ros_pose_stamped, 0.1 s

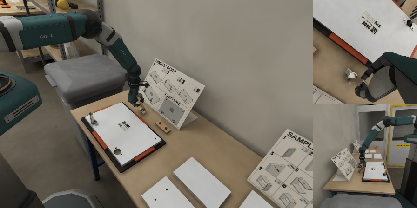R 609 -288 874, 50 -40 -77, -59 50 -64, 8, tips 16 30 124, 16 63 124, 6 43 69. Base. Camera -227 -545 1562, 77 14 -62, 26 -96 10
pose: {position: {x: 0.6089, y: -0.2881, z: 0.8745}, orientation: {x: -0.398, y: 0.852, z: -0.306, w: 0.151}}
gripper: {position: 0.0080}
thumb: {thumb_x: 0.0156, thumb_y: 0.0300, thumb_z: 0.1237}
index: {index_x: 0.0157, index_y: 0.0626, index_z: 0.1245}
middle: {middle_x: 0.0063, middle_y: 0.0434, middle_z: 0.0686}
base: {forward: 0.0000, left: 0.0000, turn_left: 0.000}

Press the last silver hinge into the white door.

pose: {position: {x: 0.6090, y: -0.2873, z: 0.8747}, orientation: {x: -0.399, y: 0.851, z: -0.307, w: 0.150}}
gripper: {position: 0.0072}
thumb: {thumb_x: 0.0156, thumb_y: 0.0307, thumb_z: 0.1236}
index: {index_x: 0.0157, index_y: 0.0620, index_z: 0.1245}
middle: {middle_x: 0.0062, middle_y: 0.0435, middle_z: 0.0694}
